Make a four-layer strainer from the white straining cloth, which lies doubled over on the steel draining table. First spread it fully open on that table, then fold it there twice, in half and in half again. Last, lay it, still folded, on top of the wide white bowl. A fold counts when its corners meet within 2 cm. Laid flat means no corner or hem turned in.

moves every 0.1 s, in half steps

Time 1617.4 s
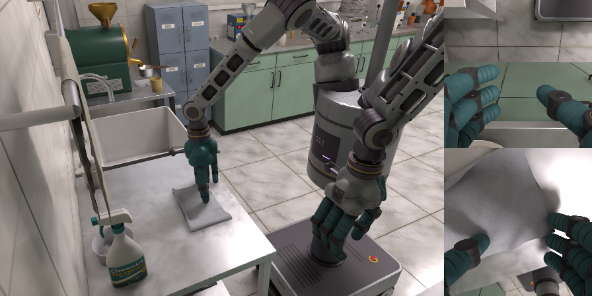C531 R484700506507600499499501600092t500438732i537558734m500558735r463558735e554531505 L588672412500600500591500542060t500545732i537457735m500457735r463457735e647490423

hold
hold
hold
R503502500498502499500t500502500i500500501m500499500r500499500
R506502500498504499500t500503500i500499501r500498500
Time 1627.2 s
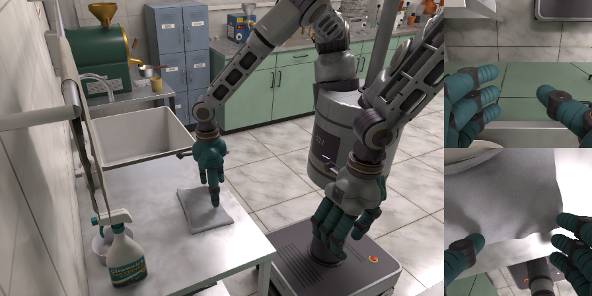C531 R492696499507600500489500599109t500430732i537572735m500568735r463568735e562527501 L588672412500600500591500542060t500545732i537457735m500457735r463457735e647489423

R502486504498502499500t500501500i500499500m500499500r500499500
R499492504500504500500t500506500i500495500m500494500r500495500e501508496
R496494505500508500500t500510500i500490500m500490500r500491500e501514493
R495494503500512500500t500512500i500488500m500488500r500488500
R490494505500518500500t500505500i500488500m500495500r500495500
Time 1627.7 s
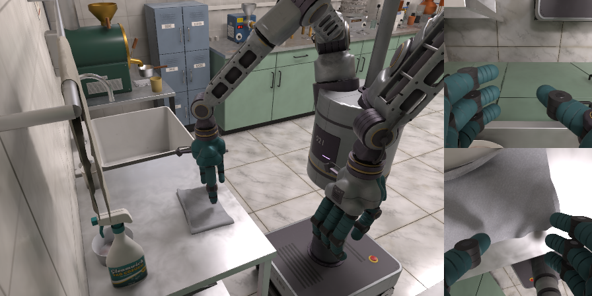C531 R491695499507600500497501600087t500441732i537561735m500556735r463557735e562527501 L588672412500600500591500542060t500545732i537457735m500457735r463457735e647489423

R488496508500522500500t500505500i500495500m500495500r500495500
R486496509500524500500i500495500r500497500
R485496508498528499500t500502500i500499500m500499500r500499500
R482496508498532499500t500504500i500497500m500498500r500497500
R481496510500534500500t500501500i500497500m500499500r500499500
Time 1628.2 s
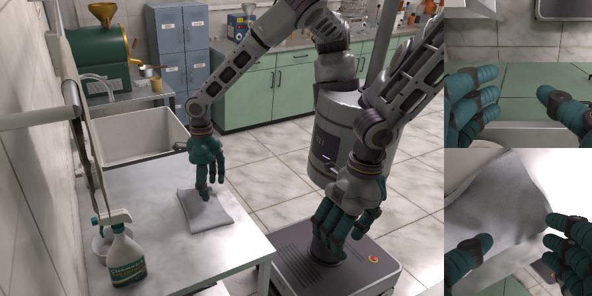C531 R487695501508600498523500597081t500444732i537555735m500554735r463554735e560529501 L588672412500600500591500542060t500545732i537457735m500457735r463457735e647489423

R481496510500536500500
R479494509500536500500e494520495
R478496510500536500500e494520495
R481498510500536500500e493520496
R480498511499536502500
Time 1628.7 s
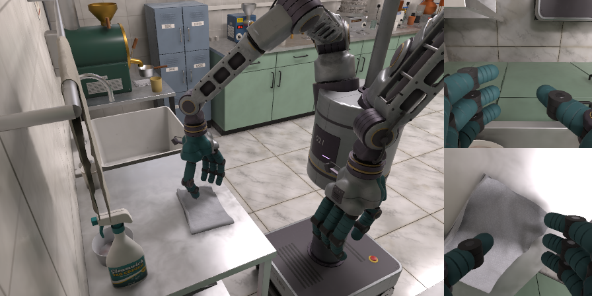C531 R482694503507600495555500584081t500445732i537553735m500553735r463554735e558532501 L588672412500600500591500542060t500545732i537457735m500457735r463457735e647489423

R480496511499536502500
R480496511500536500500
R481496510500536500500
R481498510500536500500
R483498507500530500500
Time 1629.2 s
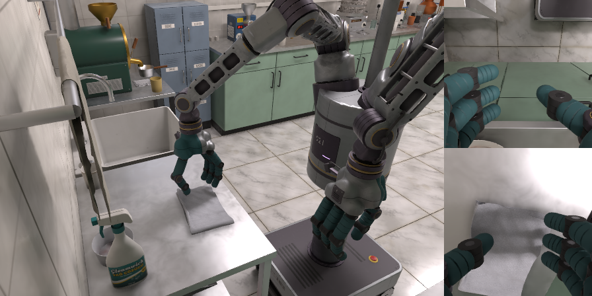C531 R476694505506600493580499561081t500445732i537553735m500553735r463554735e556535501 L588672412500600500591500542060t500545732i537457735m500457735r463457735e647489423

R490498505
R497496503500504503500
R502496504e507508492
hold
hold
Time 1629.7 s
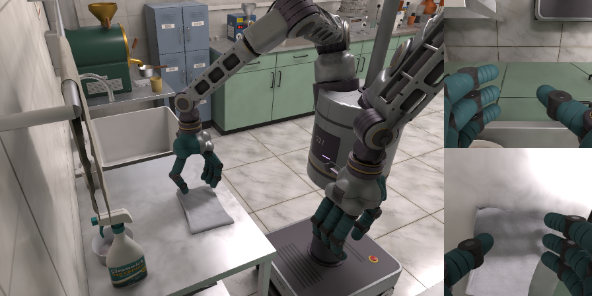C531 R475694505505600493582500557081t500445732i537553735m500553735r463554735e556536501 L588672412500600500591500542060t500545732i537457735m500457735r463457735e647489423

R498504499498504499500t500504500i500495500m500495500r500495500
R495512496497510500500t500502500i500499500m500499500r500498500
R494514498497512500500t500505499i500497499m500497499r500497499
R496512499497510500500t500501500i500499500m500499500
R497508500497506500500t500503500i500498500m500498500r500498500
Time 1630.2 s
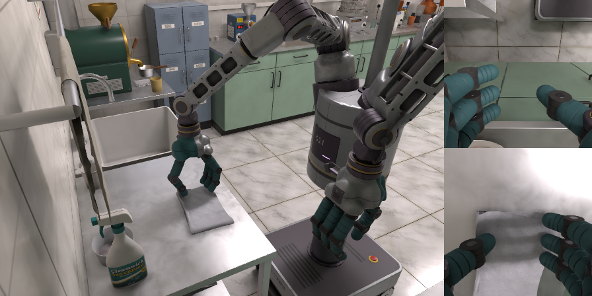C531 R474698504505599491586500550074t500448732i537550734m500550734r463550734e554538501 L588672412500600500591500542060t500545732i537457735m500457735r463457735e647489423

R500508500499504502500t500501500r500498500
R502506501499502502500t500502500r500499500
R502506501t500505500i500498500m500498500r500498500
R500504503t500507499i500497500m500497500r500497500
R502504501i500497500m500497500
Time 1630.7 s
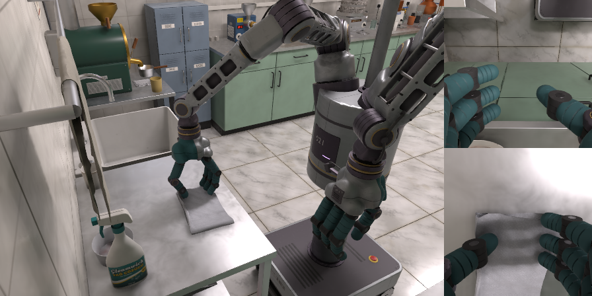C531 R474700503504599491587501549066t500453731i537547734m500547734r463547734e553539501 L588672412500600500591500542060t500545732i537457735m500457735r463457735e647489423

R503502503i500497500m500497500r500497500
R503502503t500501500
hold
Rt500499501
hold
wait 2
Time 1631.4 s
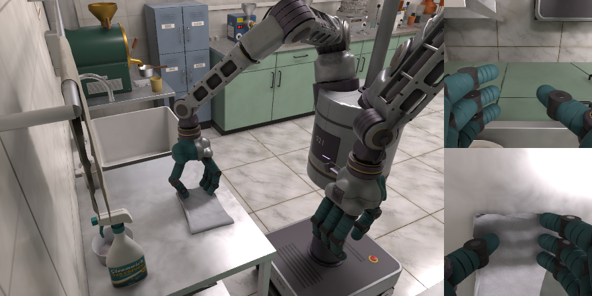C531 R474700504505600491587500549063t500454732i537546734m500545734r463545734e553540501 L588672412500600500591500542060t500545732i537457735m500457735r463457735e647490423

R500502500497504500500
R501502498497508500500
R503500497499510502500
R505500497499510502500
R505500497497510500500
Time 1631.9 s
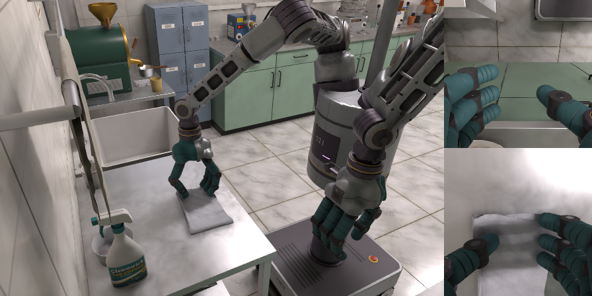C531 R474700503504600491590500543063t500454732i537544734m500545734r463545734e554540500 L588672412500600500591500542060t500545732i537457735m500457735r463457735e647490423

R505500497497510500500
R504500498497510500500
R505500497499510502500e508512491
R504500495499510502500
R504500495499510502500
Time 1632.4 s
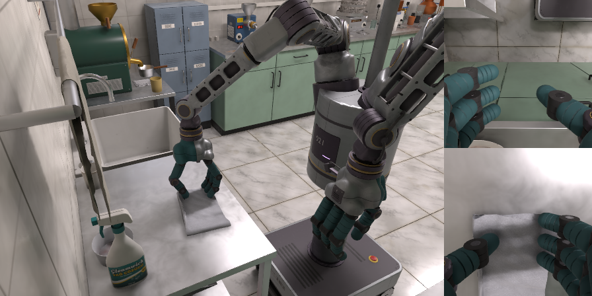C531 R475700501503600491594501535063t500454732i537544734m500545734r463545734e556540499 L588672412500600500591500542060t500545732i537457735m500457735r463457735e647490423

R503500500498510499500
R503500500498510499500
hold
hold
hold
hold
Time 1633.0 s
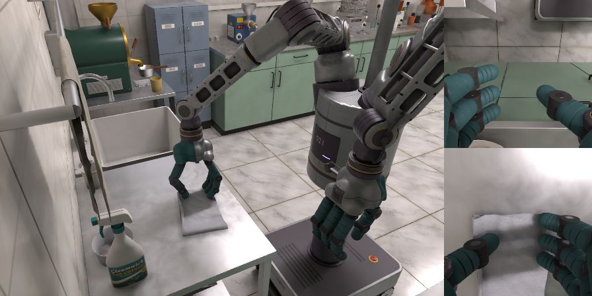C531 R475700501503600491595500530063t500454732i537544734m500545734r463545734e557541499 L588672412500600500591500542060t500545732i537457735m500457735r463457735e647490423

L486498507500516500500t500494500i500506500m500507500r500506500
R502500501499502502500 L471498509498532499500t500488500i500512500m500512500r500512500
L461498511498540496500t500488500i500513500m500513500r500512500
L460496513498540499500t500487500i500513500m500514500r500513500e479522482
L461496514498538499500t500487500i500513500m500514500r500513500e482522481
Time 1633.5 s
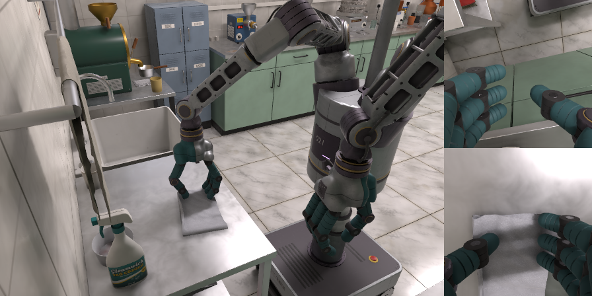C531 R475700501503600491596500529063t500454732i537544734m500545734r463545734e557541498 L581672414502600499598499517034t500533732i537470735m500471735r463470735e644492420

L464498514498538499500t500487500i500512500m500507500r500513500
L461500514498538499500t500494499i500506499m500507499r500506499
L461498514498538499500t500495499i500504499r500504499
L460498516498538499500i500502499m500504499
L457498516498538499500t500498500i500501500m500502500
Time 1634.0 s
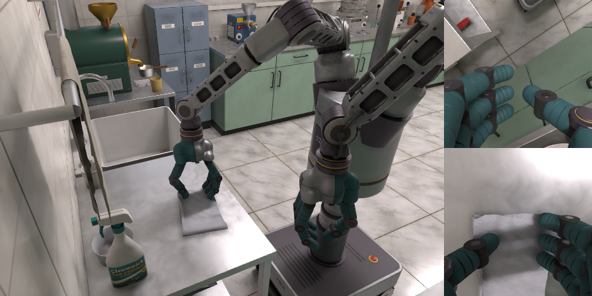C531 R475700501503600491596500529063t500454732i537544734m500545734r463545734e557541498 L571672417503600498598496482012t500522731i537481734m500482735r463481734e638497418

L456500517498538499500t500499500m500501500
L456500517498538499500t500497499i500502500m500502500r500502500
L455500519499538502500t500500501i500499500m500501500r500499500
L453500520497538500500t500498500i500501500r500501500
L450502521497540500500t500500501i500500501m500499500e465530488
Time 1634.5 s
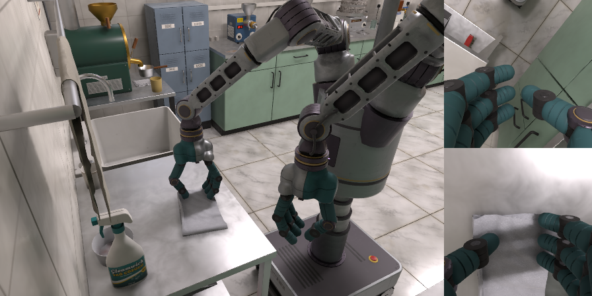C531 R475700501502600491596500529063t500454732i537544734m500545734r463545734e557541498 L559673421503600496585495448009t500520732i537482734m500483735r463482734e629502416

L449502522498538499500e464534487
L448504524498538499500t500501500e461534490
L445504524498538499500r500500501
L441504528500538500500i500500499
L441504528499536502500
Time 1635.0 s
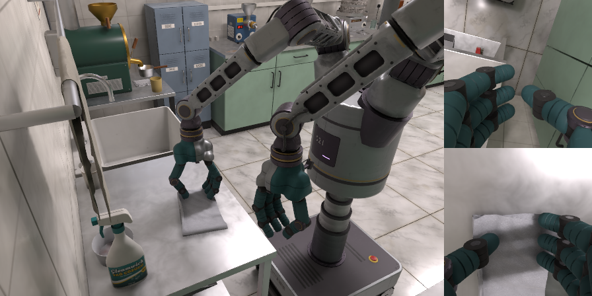C531 R475700501503600491596500529063t500454732i537544734m500545734r463545734e557541498 L544675427504600494561493421010t500521732i537482735m500483735r463482735e619510414

L441506528497532500500
L443508530497530500500
L440508530499528502500
L443508530499526502500
L443508530499522502500
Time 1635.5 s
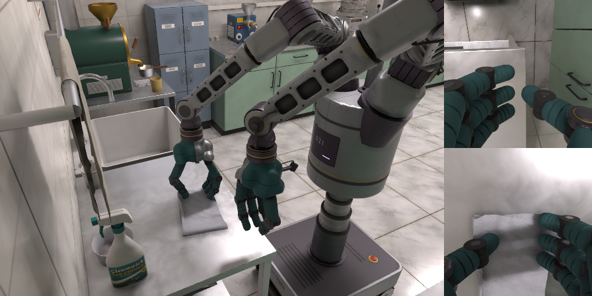C531 R475700501503600491596500529063t500454732i537544734m500545734r463545734e557541498 L529678434503600493537492408010t500521732i537482734m500482735r463482735e607517415

L440510530499518502500e452538506
L441512531499514502500e452542506
L441512531499512502500e451540511
L444512531499510502500e450536515
L443512532497508503500e450536518
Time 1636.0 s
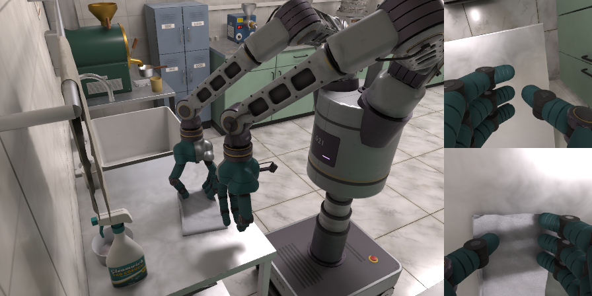C531 R475700501502600491596500529063t500454732i537544734m500545734r463545734e557541498 L513682442503600492525492403010t500521732i537482734m500482735r463482735e594527418

L441518534
L436526537
L431540540
L432552542
L444554537
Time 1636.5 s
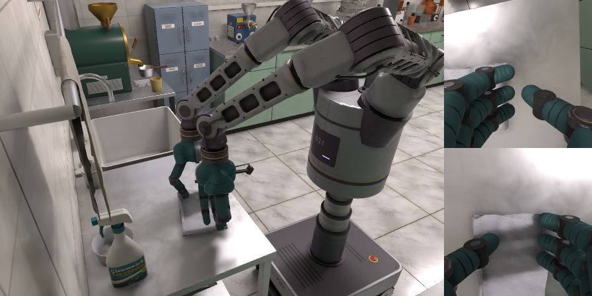C531 R475700501502600491596500529063t500454732i537544734m500545734r463545734e557540498 L496692451504600492523491403010t500521732i537482734m500482735r463482735e578539426

L461546527499502504500
L481530516
L495518506
L500510500e500516494
L503508500e502518491
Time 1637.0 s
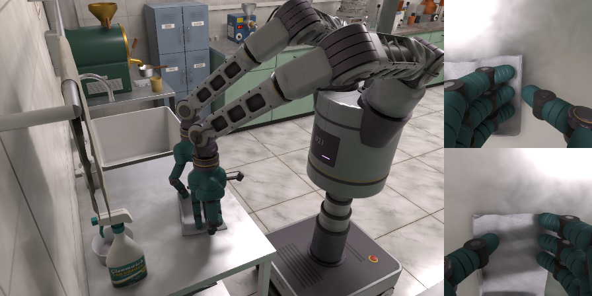C531 R475700501503600491596500529063t500454732i537544734m500545734r463545734e557540498 L490700455503600491522491403010t500521732i537482734m500482735r463482735e572547429

L503506503
L503504503r500499500
Li500499501
hold
Lr500498500
Lm500498500
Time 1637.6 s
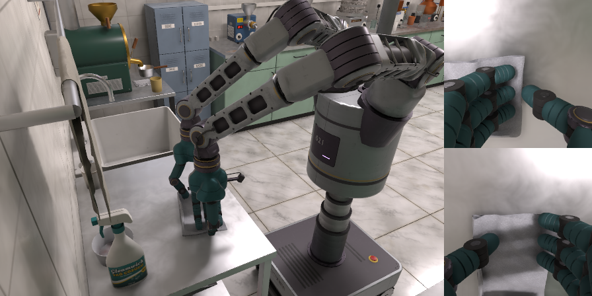C531 R475700501503600491596500529063t500454732i537544734m500545734r463545734e557541498 L490701455502600492522491403009t500521732i537483734m500483734r463483734e573547428

R502500504497500500500 Lm500498501r500498501
R503500503496502499500 Li500498501r500498501
R502500501494506498500
R501500498493508496500i500501501 Lr500498501
R501500498493510496500
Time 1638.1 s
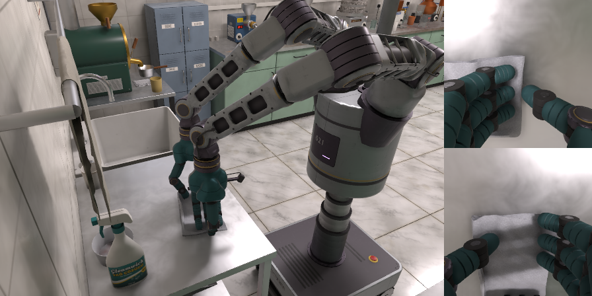C531 R475700501504599488597499525063t500454732i537543734m500545734r463545734e555540500 L490701455502600492522491403010t500521732i537483734m500483734r463483734e573547428

R503500497494510498500 Li500497502
R504500495496510499500m500499500
R504500495497510500500r500499500 Lm500498501
R504502495497510500500 Lr500498501
R504502495499510502500
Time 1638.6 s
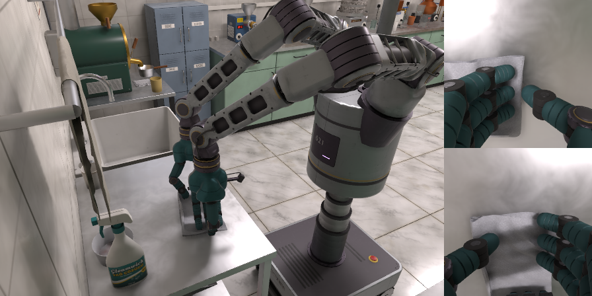C531 R475700500504599486599498517062t500454732i537542734m500544734r463544734e554539501 L490701455502600492522491403010t500521732i537483735m500482735r463482734e573547428

R504502495499510502500
R504502495497510500500 Lr500498501
R503502497497510500500 Li500497501
hold
hold
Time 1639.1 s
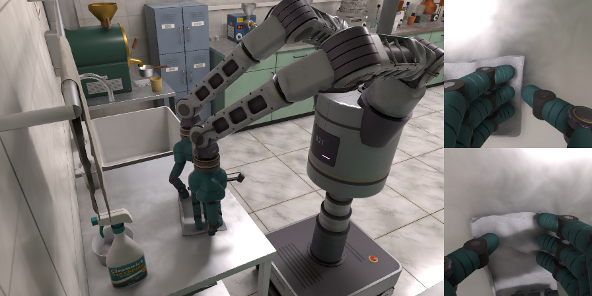C531 R475700499504599486599498510062t500454732i537542734m500544734r463544734e555539500 L490701455502600492522491403010t500521732i537483734m500482735r463482734e573547428

hold
Li500496501
hold
R502500501497494503500
R502500504497490503500e493508502
R502502507497488500500 Li500497502
R501502508497488500500
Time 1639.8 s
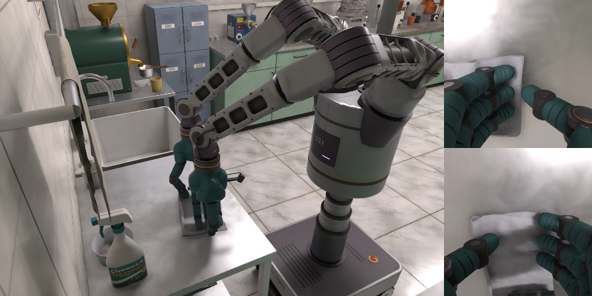C531 R476700499504599485599498516062t500454732i537543734m500544734r463544734e555539500 L490701455502600492522491403010t500521732i537482734m500482735r463482735e573547428

R498502509499488502500
R498502509499488502500 Lr500498501
R498502509499488502500
R498502509499488502500
R498502509499488502500
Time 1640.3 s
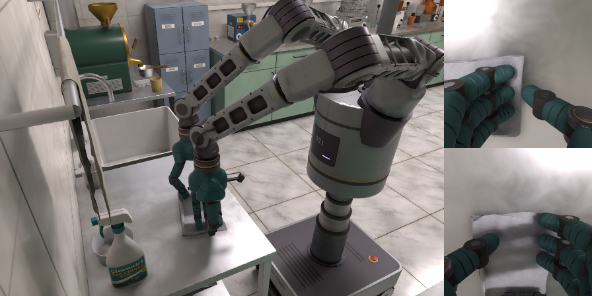C531 R475700500506599486596498526062t500454732i537544734m500544734r463544734e553539501 L490701455502600492522491403010t500521732i537482735m500482735r463482735e573547428

R499502507497490500500
hold
hold
R500488506
R500474506e506490500
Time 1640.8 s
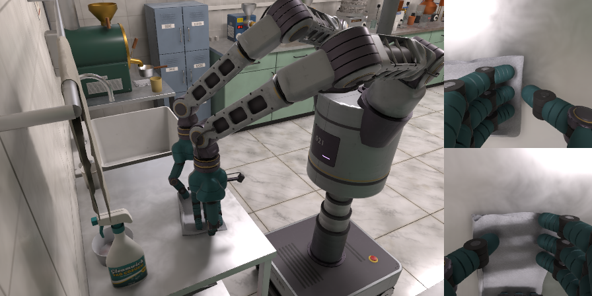C531 R475699501507599486595498530062t500454732i537544735m500544734r463544734e552539502 L490701455502600492522492403010t500521732i537482735m500482735r463482735e573548428

R500464506
R502462504t500495500i500504500m500504500r500505500 Li500497501
R502462507502496501500r500506500 Lr500499501
R505462515502492501500r500506500 Li500499501
R511462530503484503500r500505500
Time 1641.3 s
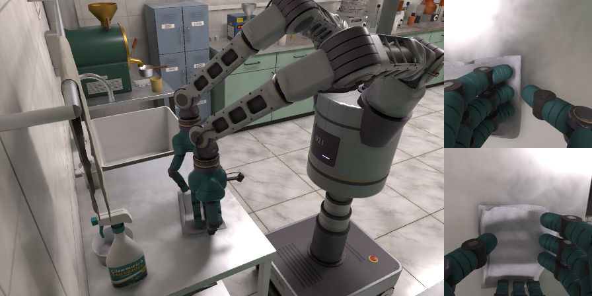C531 R476691501505599485595500532069t500450732i537548735m500548734r463547734e556532502 L490700455502600492522492403011t500521732i537478735m500481735r463482735e573547428

R514462544506478502500 Li500502500m500501500
R520464560506470502500e510478504 Li500506499
R523462568509464502500e509474508 Li500510497r500501499
R527466566509462502500r500499500e511472509 Li500504499
R529470565507462504500r500498500e513470509
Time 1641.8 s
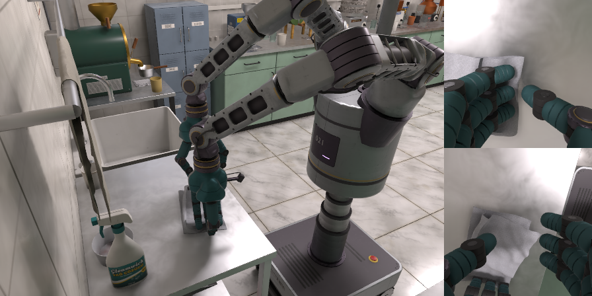C531 R481682515503600491583502555071t500449732i537548735m500548734r463551734e560522505 L490701455502600492522492403009t500521732i537483734m500483735r463483734e573548428

R530474569507462504500 Lm500499500
R530474569510462504500
R530474569510462504500r500499500
R528478562510466504500
R520486541507480501500 Li500499501r500498501
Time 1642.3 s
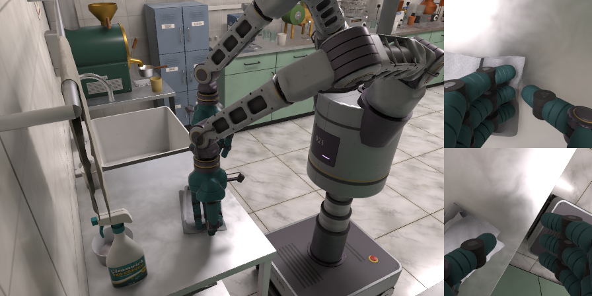C531 R489676533499600498560502580071t500449732i537548735m500548734r463549734e564510510 L490701455502600492522492403009t500521732i537484734m500483734r463483734e573548428

R508494515 Lm500498501
hold
R498498499501500498500 Li500498501
Lr500498501
Lm500498501
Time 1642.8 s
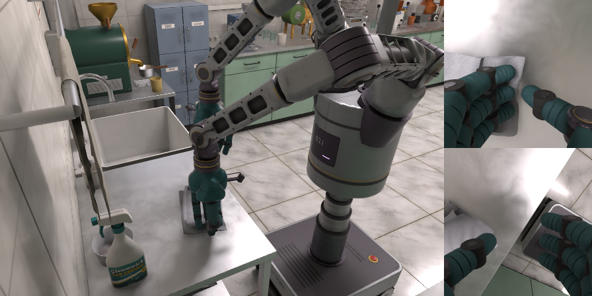C531 R489676535500600500557500582071t500449732i537548735m500548734r463549734e564509510 L490701455502600492522491403010t500521732i537484734m500483734r463483734e573547428

R502498504 Li500498501
R503498505500498500500 Li500497501
R514492520500484500500e498494506
R525488538500470500500 Lm500498501r500498501
R532486549500464500500 Li500497501m500497501
